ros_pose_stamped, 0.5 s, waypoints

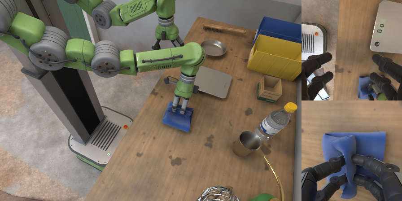R 566 20 940, 3 -34 -94, -8 94 -34, 1, tips 18 -11 144, 18 6 142, -18 9 143, -18 -10 144. L 431 198 1063, 14 0 -99, 99 10 14, 66, tips 18 41 146, 18 -41 147, -18 -40 146, -18 41 146. Camera 653 -436 1626, -26 53 -81, 90 44 0
right_pose: {position: {x: 0.5656, y: 0.0197, z: 0.9398}, orientation: {x: -0.044, y: 0.984, z: -0.172, w: 0.007}}
right_gripper: {position: 0.0008}
right_thumb: {thumb_x: 0.0182, thumb_y: -0.0106, thumb_z: 0.1442}
right_index: {index_x: 0.0184, index_y: 0.0062, index_z: 0.1424}
right_middle: {middle_x: -0.0184, middle_y: 0.0088, middle_z: 0.1429}
right_ring: {ring_x: -0.0184, ring_y: -0.0096, ring_z: 0.1445}
left_pose: {position: {x: 0.4310, y: 0.1982, z: 1.0630}, orientation: {x: 0.668, y: 0.741, z: 0.045, w: 0.052}}
left_gripper: {position: 0.0656}
left_thumb: {thumb_x: 0.0184, thumb_y: 0.0408, thumb_z: 0.1464}
left_index: {index_x: 0.0184, index_y: -0.0408, index_z: 0.1466}
left_middle: {middle_x: -0.0184, middle_y: -0.0404, middle_z: 0.1462}
left_ring: {ring_x: -0.0184, ring_y: 0.0407, ring_z: 0.1464}

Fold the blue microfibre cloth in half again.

right_pose: {position: {x: 0.5657, y: 0.0213, z: 0.9385}, orientation: {x: -0.044, y: 0.984, z: -0.173, w: 0.007}}
right_gripper: {position: 0.0000}
right_thumb: {thumb_x: 0.0182, thumb_y: 0.0164, thumb_z: 0.1280}
right_index: {index_x: 0.0184, index_y: -0.0276, index_z: 0.1187}
right_middle: {middle_x: -0.0184, middle_y: -0.0267, middle_z: 0.1183}
right_ring: {ring_x: -0.0184, ring_y: 0.0293, ring_z: 0.1165}
left_pose: {position: {x: 0.4311, y: 0.1981, z: 1.0630}, orientation: {x: 0.668, y: 0.741, z: 0.045, w: 0.052}}
left_gripper: {position: 0.0663}
left_thumb: {thumb_x: 0.0184, thumb_y: 0.0409, thumb_z: 0.1464}
left_index: {index_x: 0.0184, index_y: -0.0406, index_z: 0.1466}
left_middle: {middle_x: -0.0184, middle_y: -0.0400, middle_z: 0.1462}
left_ring: {ring_x: -0.0184, ring_y: 0.0410, ring_z: 0.1464}
